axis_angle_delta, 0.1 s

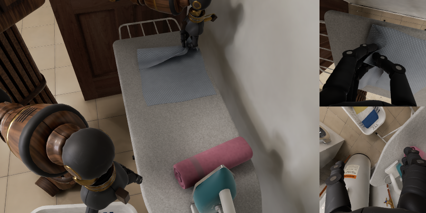R 700 -237 1114, 0 0 -100, 0 100 0, 126, tips 0 -75 145, 23 74 147, 0 74 147, -23 74 147. L 526 479 952, -14 11 -98, 77 -62 -18, 0, tips 0 8 145, 23 0 145, 0 -8 148, -23 2 145. Camera 885 -338 1719, -31 50 -81, 85 53 0

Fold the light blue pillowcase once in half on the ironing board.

right position: 0.0 0.0 0.0
left position: 3.2 -2.6 -0.1; rotation: -0.34 -0.94 -0.01 1.2; thumb: 0.0 -0.9 -0.4; index: 0.0 0.1 -0.1; middle: 0.0 0.8 -0.3; ring: 0.0 0.1 -0.1
